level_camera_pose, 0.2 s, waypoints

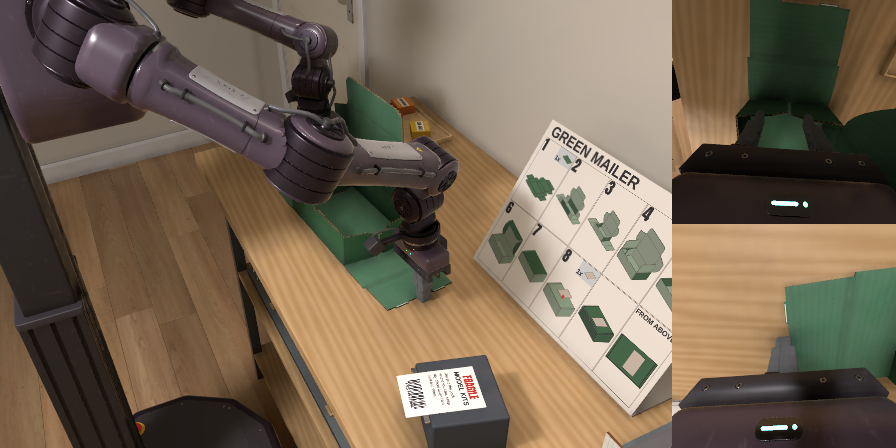R 107 846 925, 6 100 -3, -46 5 89, 0. L -88 781 1266, -2 100 0, 88 2 48, 54. Base. Camera 860, -4 59 81, 100 6 0
R527712481506600497454505589000 L478695567498600500588502548054 B500500500

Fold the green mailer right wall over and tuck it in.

R526711483505600499454503589000 L478698566499600500588501548055
